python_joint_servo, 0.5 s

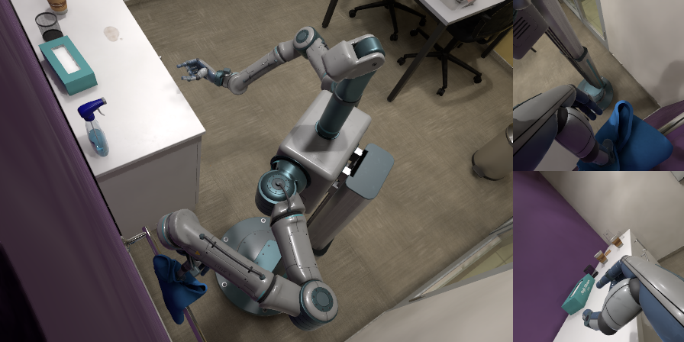R joints 83 44 48 83 -79 60 50, 673 -167 918, 55 83 -5, 83 -55 9, 23, tips 16 19 122, 15 76 123, 6 36 86, -9 31 79, -18 32 70. L joints 86 143 108 139 -13 -146 -56, 134 464 1064, 3 48 -88, 43 79 45, 46, tips 15 -17 118, 21 -78 123, 4 -77 123, -13 -78 119, -28 -79 107. Torso joints 846. Camera -8 662 2075, 15 -48 -87, -83 -54 15
right.servo_j([1.444, 0.773, 0.837, 1.444, -1.373, 1.044, 0.870])
right.gripper.move(0.023)
right.move_thumb(0.016, 0.019, 0.122)
right.move_index(0.015, 0.076, 0.123)
right.move_middle(0.006, 0.036, 0.086)
right.move_ring(-0.009, 0.031, 0.079)
right.move_little(-0.018, 0.032, 0.070)
left.servo_j([1.509, 2.500, 1.880, 2.421, -0.229, -2.546, -0.974])
left.gripper.move(0.046)
left.move_thumb(0.015, -0.017, 0.118)
left.move_index(0.021, -0.078, 0.123)
left.move_middle(0.004, -0.077, 0.123)
left.move_ring(-0.013, -0.078, 0.119)
left.move_little(-0.028, -0.079, 0.107)
torso.move(0.846)

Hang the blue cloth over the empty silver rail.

right.servo_j([1.443, 0.767, 0.838, 1.440, -1.367, 1.041, 0.867])
right.gripper.move(0.022)
right.move_thumb(0.015, 0.019, 0.122)
right.move_middle(0.006, 0.036, 0.087)
right.move_ring(-0.009, 0.032, 0.077)
right.move_little(-0.018, 0.032, 0.071)
left.servo_j([1.506, 2.483, 1.864, 2.396, -0.235, -2.549, -0.980])
left.gripper.move(0.056)
left.move_thumb(0.012, -0.006, 0.118)
left.move_ring(-0.013, -0.079, 0.119)
left.move_little(-0.028, -0.080, 0.107)
